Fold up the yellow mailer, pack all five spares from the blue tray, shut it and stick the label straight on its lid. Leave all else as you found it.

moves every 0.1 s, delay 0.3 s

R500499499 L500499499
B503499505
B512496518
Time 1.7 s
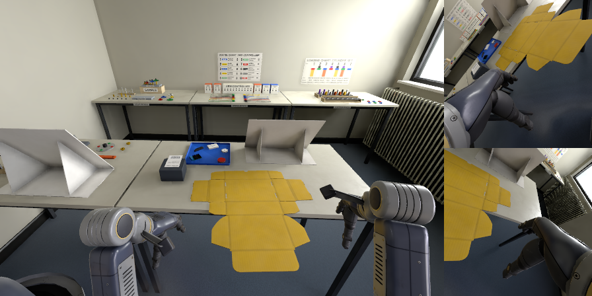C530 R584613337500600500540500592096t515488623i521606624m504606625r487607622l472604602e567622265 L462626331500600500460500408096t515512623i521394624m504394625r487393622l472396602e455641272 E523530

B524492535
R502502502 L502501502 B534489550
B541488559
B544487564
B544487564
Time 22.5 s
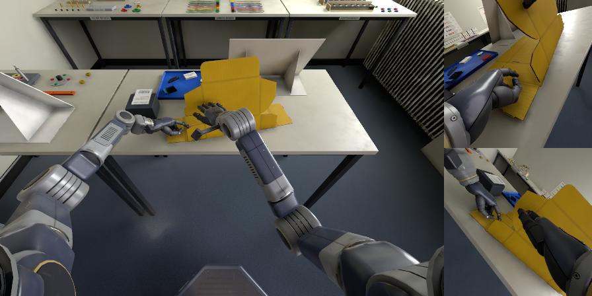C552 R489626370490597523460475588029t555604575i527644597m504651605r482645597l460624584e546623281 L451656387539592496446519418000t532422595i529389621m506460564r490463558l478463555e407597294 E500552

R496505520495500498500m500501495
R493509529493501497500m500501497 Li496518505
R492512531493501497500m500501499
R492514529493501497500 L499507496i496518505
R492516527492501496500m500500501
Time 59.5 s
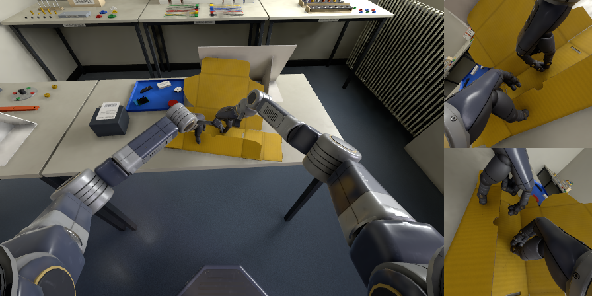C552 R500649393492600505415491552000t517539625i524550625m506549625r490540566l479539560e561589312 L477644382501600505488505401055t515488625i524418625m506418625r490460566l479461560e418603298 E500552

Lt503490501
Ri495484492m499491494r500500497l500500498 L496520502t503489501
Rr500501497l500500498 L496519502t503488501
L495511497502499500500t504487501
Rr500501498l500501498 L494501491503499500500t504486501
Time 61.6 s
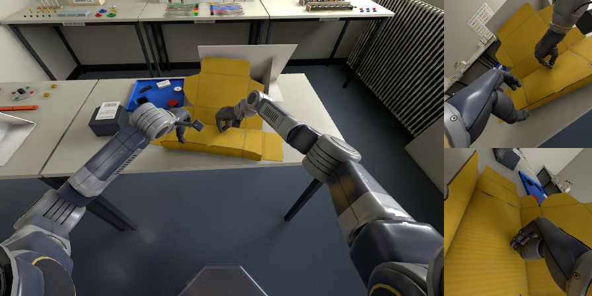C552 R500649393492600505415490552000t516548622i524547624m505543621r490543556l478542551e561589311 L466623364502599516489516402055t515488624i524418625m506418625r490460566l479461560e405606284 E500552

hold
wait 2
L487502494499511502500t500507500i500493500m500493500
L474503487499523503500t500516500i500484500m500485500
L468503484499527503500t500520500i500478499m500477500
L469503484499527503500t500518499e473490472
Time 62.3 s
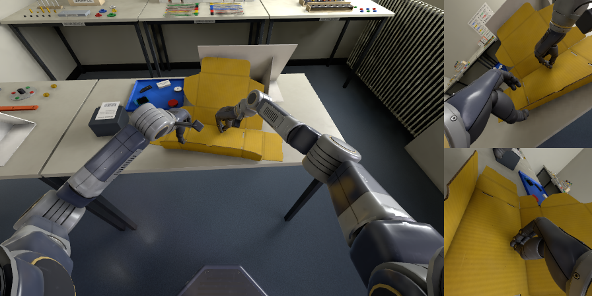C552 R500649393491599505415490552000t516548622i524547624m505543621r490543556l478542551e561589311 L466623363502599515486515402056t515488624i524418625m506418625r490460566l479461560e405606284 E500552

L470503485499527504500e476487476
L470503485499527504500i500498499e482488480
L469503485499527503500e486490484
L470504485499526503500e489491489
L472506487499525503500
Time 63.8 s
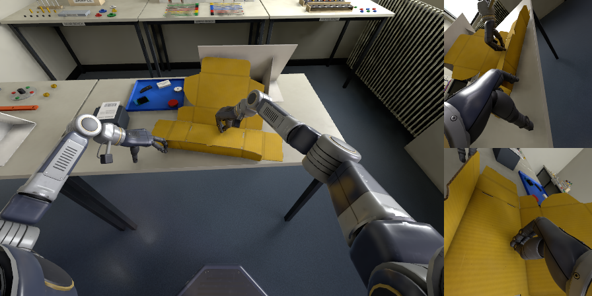C552 R500649393492600505415490552000t516548622i524547624m505543621r490543556l478542551e561589311 L431645356502599510410506458096t515512623i524398626m506394625r490460566l479461560e390602268 E500552

L513499525497493500500e508488525
L519498520495490501500
L524497514492487501500
L526497507491485502500
L526496502490485503500m500498500
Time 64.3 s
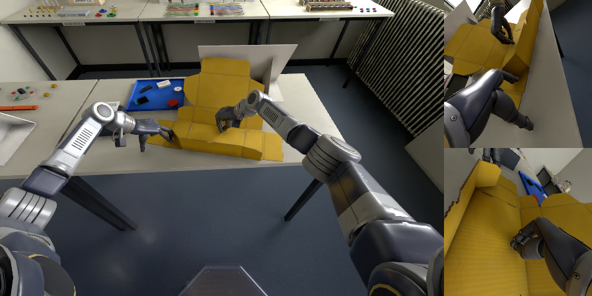C552 R500649393492600505415490552000t516548622i524547624m505543621r490543556l478542551e561589311 L435646371501600506413504451096t515512623i524398626m507395625r490460566l479461560e395597282 E500552

R503509497 L528495497490485503500
L529495493489486503500m500499500
L529495489490487504500i501493498m500501500
L527496485491489504500i501492497m500501500e505490511
L523497481492490503500i501492497
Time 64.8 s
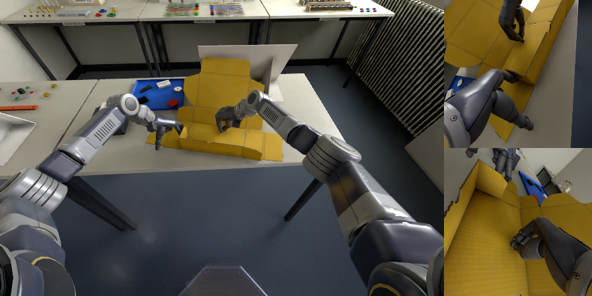C552 R500649393492600505415490552000t516548622i524547624m505543621r490543556l478542551e561589311 L449644372497599487430489430096t515512623i523399626m506393625r490460566l479461560e399592291 E500552

L519497478494492503500i501494498
L514498475495494502500i501494498
L509497477498495502500
L505494492505498502500
L502491507512500501500i501501500
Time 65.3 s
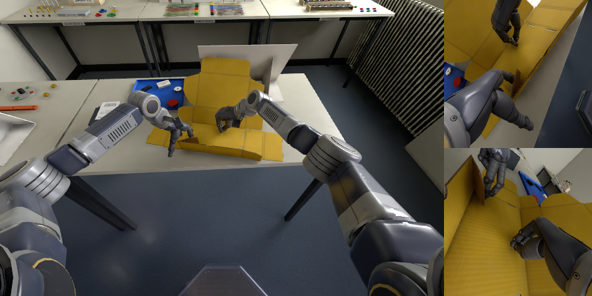C552 R500649393491599505415490552000t516548622i524547624m505543621r490543556l478542551e561589311 L461642362495596472445474420096t515512623i523393624m506394625r490460566l479461560e401589295 E500552

L501489513516500499500e492501491
L502488513517499496500i501502501e491505487
L503487511518499493500e492512483
L504486510517499491500e493515481
L502482511511502494500i499500500
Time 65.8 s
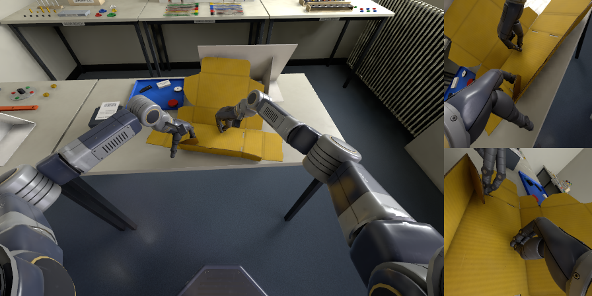C552 R500650393491599505415490552000t516548622i524547624m505543621r490543556l478542551e561589311 L463638362495599490449489415096t515512623i524394624m506394625r490460566l479461560e397590291 E500552

L498478512503506498500
L494473514495510503500
L493471514491512506500
L497480508494508504500
L500493502
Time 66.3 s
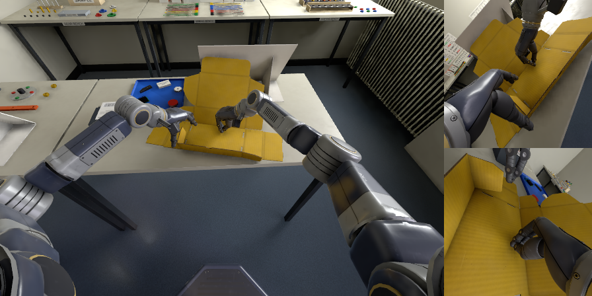C552 R500649393492599505415490552000t516548622i524547624m505543621r490543556l478542551e561589311 L463627369505600507444509418096t515512623i524393624m506394625r490460566l479461560e394592286 E500552

hold
hold
R507484495499504499500t503521489i496491496m500497498e518493500 L500500500t500495501i500505501m500505500
R511460491499507499500t500491503i501514504m501522507r500500503l501498503e535484499
R511445489501508500500t499453504i502543503m503547507r500496506l501498506e537478499 L502499499i500505501m500505500
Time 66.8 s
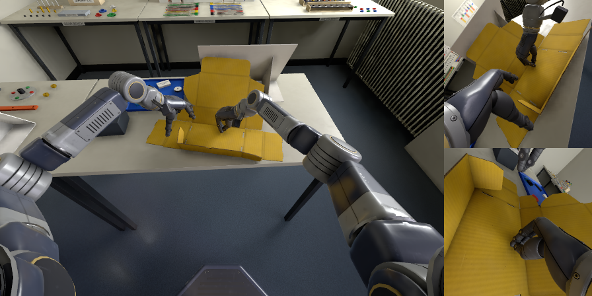C552 R500649393491599505415490552000t516548622i524547624m505543621r490543556l478542551e561589311 L461621372500600500436500423096t515512623i523394624m506394625r490460566l479461560e396583293 E500552

R513447485501507500500t498445503i500548500m501556505r500498505l501498507e533477498 L504499499500501500500t500493500i500506500m500505500
R517459475500506499500t499449499i501540497m499543500 L509503504500502500500i500506500m500505500
R522475464500505498500t500474496i497522495m498523496r500500502l500499503 L514506512501502500500t500494500i500505500m500505500
R527489455500503498500i498509497r500500502l500500502 L521509518502503499500t500494500i500505500m500505500e518499516
R531497448500502499500r500500502 L525510520502504498500t500493500i500505500m500505500
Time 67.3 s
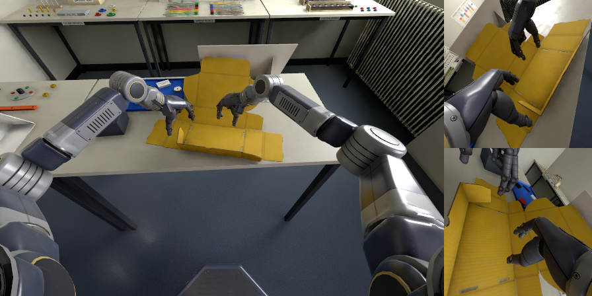C552 R505630388493600506421490561055t515514627i526584629m508584629r490540561l479540556e577580309 L462621372501600500436500423091t515506624i523401625m506400625r490460566l479461560e396583292 E500552

R532500444501503498500m500501500r500500502e544502463 L526510521502504499500t500493500i500505500m500505500
R531500443501503498500r500500502 L526510520502503499500t500494500i501505500m500505500
R531500444500502498500 L525510520503503498500t500494500i501505500m500505500
R530501445500502497500r500500501e531503455 L524510521503504498500t500494500i500505500m500505500
R527502449e526501455 L523512520502504498500t500495500i500505500m500505500
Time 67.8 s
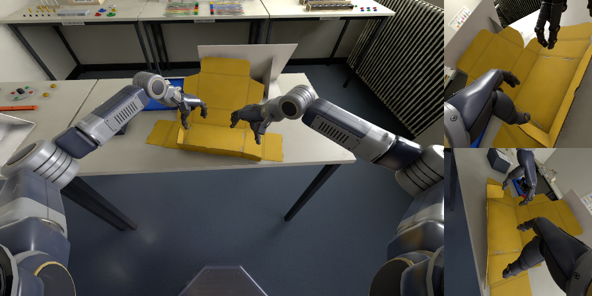C552 R521623361497600509426492567096t515488623i523601626m506606625r490541564l478539560e602579293 L474626383502600502431503428070t515495624i523410625m506408625r490460566l479461560e406583301 E500552

R524504455500501498500e520503457 L520514517502503499500t500495500i500505500m500505500
R515511469 L513519510t500496500i500505500m500505500
R505517484 L505523504t500496500i500505500m500505500
R499520493499500499500 L500527501501500499500t500496500i500505500m500505500
R497521496 L499529500i500505500m500505500
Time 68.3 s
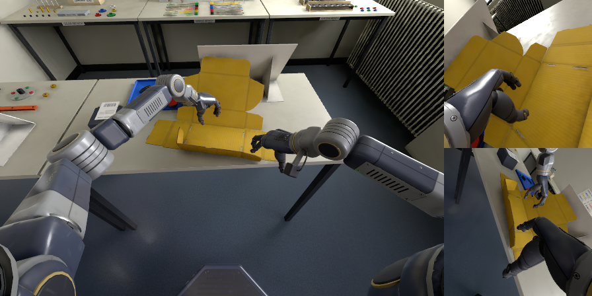C552 R536624334501599511429493570096t515488623i523601626m506606625r490541566l478540560e618581268 L487634394505600505426507433055t515487624i524418625m506416625r490460566l479461560e422584309 E500552

R497521496 L499528499t500497500i500505500m500505500
R498519496 L499526498t500497500i500505500m500505500
R498511497 L500516498t500497500i500505500m500505500
Li500505500m500505500
Lt501497501i500505500m500505500
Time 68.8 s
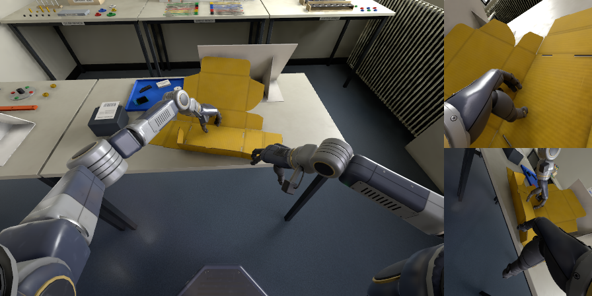C552 R536635331502599510428494570096t515488623i523601626m506606625r490541566l478540560e618587262 L488648395506600505427508433043t515482624i524425625m506424625r490460566l479461560e428591308 E500552

R500501502500500500500 Lt501497501i500505500m500505500
L499512498i500505500m500505500
Lt500496500i500505500m500505500
Lt500495500i500505500m500505500
Li500505500m500505500
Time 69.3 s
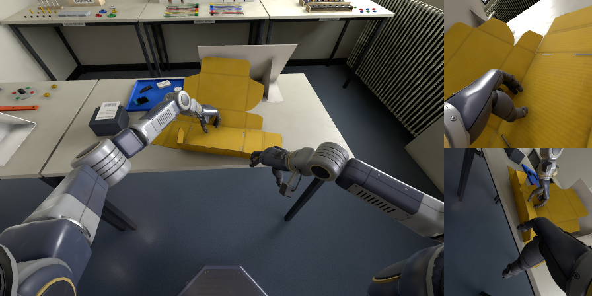C552 R536637331502599510429494570096t515488623i523601626m506606625r490541566l478540560e617589263 L488649396505600505427507433034t515482624i524433625m506431625r490460566l479461560e430591310 E500552

R499500501 Lt501495500i500505500m500505500
Li500505500m500505500
Lt500495500i500505500m500505500
Lt500494500i500505500m500505500
R500502502 Lt500499500i500506500m500505500
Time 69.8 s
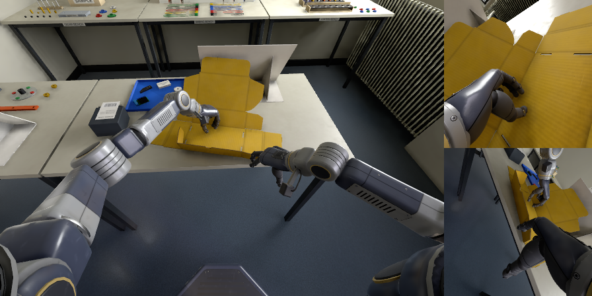C552 R536637331502599511429494570096t515488623i523601626m506606625r490541566l478540560e617589263 L488649396505600505427507433027t515481624i524440625m506438625r490460566l479461560e430591310 E500552

R502513510500501500500e498501504 Li500505500m500505500
R505523518e495504507 Lm500505500
R508519523 Lt501488499i499504498m500503498r500500499l500500499
R510510524 Lt502475495i497510496m500508495r500500497l500500498
R509505525 Lt504462488i496515492m499513491l500500497
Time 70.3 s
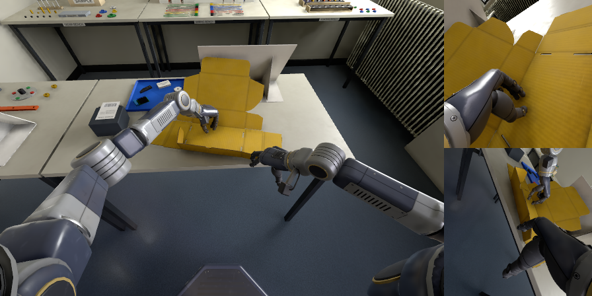C552 R536640333502599511429494570096t515488623i523601626m506606625r490541566l478540560e617590264 L488649396505600505427507433019t515481624i524448626m506446625r490460566l479461560e430591310 E500552

R506503527500501500500 Lt504462486i496514493m499513492r500500497l501500497
R501501528498504500500 Li497511494m499510495r500500497
R496499527496507501500 Lt504475490i499512494r500500497l501499497
R489498524494511502500e486498528 Lt504475489m499508496r500500497
R483497521492514502500 Lt500502504i502494503m501492505r500500505l499500504
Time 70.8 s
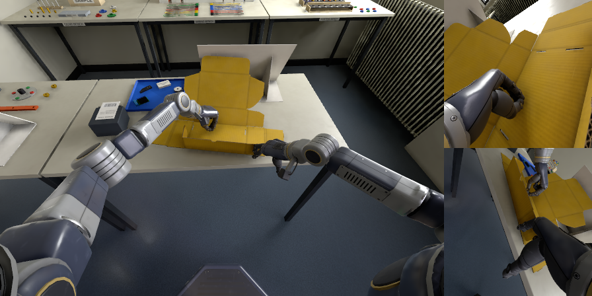C552 R541646346502599510429494571096t515488623i523601626m506606625r490541566l478540560e615589270 L488650396506600505426508433000t514463620i520456623m505457620r490460563l479461557e430591309 E500552

R478496516491515501500m499503499 Lt501501504
R475496510491515501500 Lt500500503
R473496506490514501500i501508498m500501500 Lt500498502
R471496503489513500500i502509497 Lt500497501
R469496498489512500500i502509497e475492527 Lt500497501
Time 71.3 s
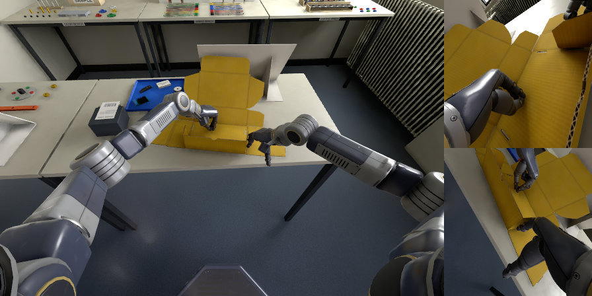C552 R534645358500600497446503584096t515488623i523599626m506606625r490541566l478540560e606588285 L487649396506600506427509433000t515461623i523451625m506453624r491460565l479461558e429592309 E500552

R470496495490511500500i502506498m500499500 Lt502488495i498506497m499506497r500499499l501500499
R473497490492510499500 Lt502482492i497509496m499509495r500500497l501500497
R476498486493508499500i501500500 Lt503474487i496512494m499512493
R480498482495506499500 Lt505465480i495516491m499515490r500500497
R485498482497504499500i501498501 Lt505466481i495516492m499514491r500500497l500500498
